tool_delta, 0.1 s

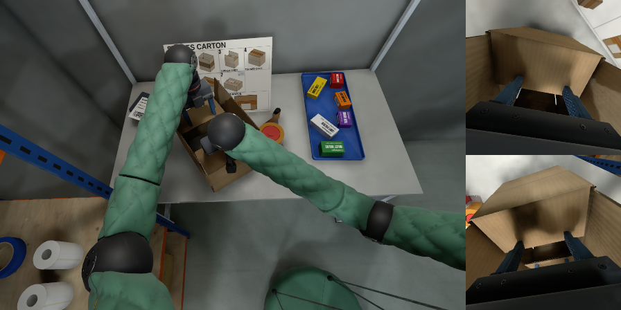R -83 633 353, -20 91 36, -87 0 -49, 79. L -145 633 461, 10 98 -17, 87 0 50, 80. Base. Camera 845, -5 90 44, 100 6 0

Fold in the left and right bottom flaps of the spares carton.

R497500482500498500500 L502500480500501500500 B500500500
